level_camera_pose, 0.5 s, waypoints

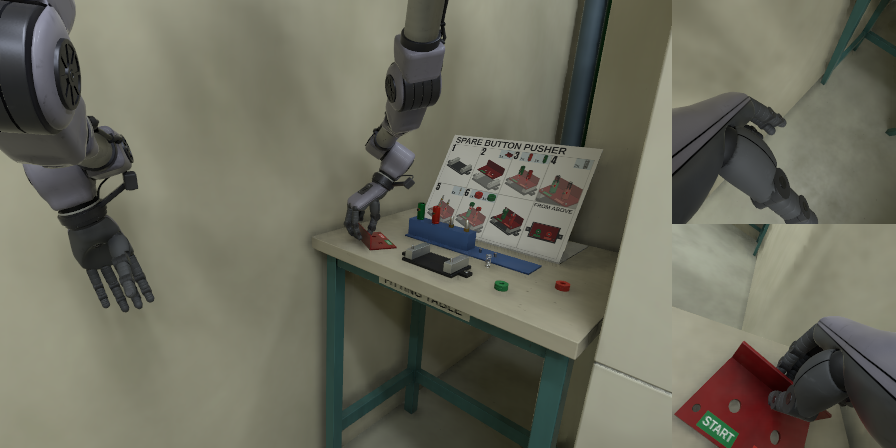R 78 369 1077, 0 100 1, -94 0 -35, 15, tips 15 31 125, 22 60 126, 5 62 126, -11 40 66, -27 38 60. L -318 318 613, 47 79 -39, 25 -54 -80, 96, tips 15 12 123, 26 -105 124, 5 -106 125, -16 -106 122, -40 -102 103. Base. Camera 1253, 0 30 95, 100 -1 0
R520592519500600501406500465015t500500500i500500500m500500500r500500500l500500500 L420580403547579461525446420096t500500500i500500500m500500500r500500500l500500500 B500500500

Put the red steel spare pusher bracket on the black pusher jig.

R520592519500600501406500465000t500508500i500493499m500489500
